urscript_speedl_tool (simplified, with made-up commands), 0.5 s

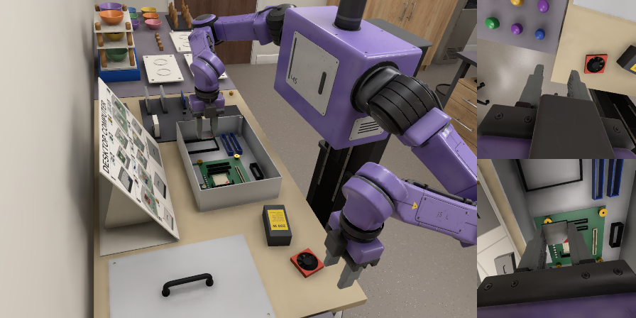R -50 614 890, 0 100 1, 95 -1 32, 34. L 238 570 391, 0 100 0, -33 0 94, 40. Base. Camera 740, 5 62 78, 100 -8 0

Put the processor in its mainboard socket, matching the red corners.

right: speedl(in_tool([-0.150, 0.034, 0.118, 0.00, 0.00, 0.00]), a=5)
right: rq_move(166)
left: speedl(in_tool([0.000, 0.000, 0.000, 0.00, 0.00, 0.00]), a=5)
left: rq_move(147)
set_base([0.000, 0.000, 0.000])
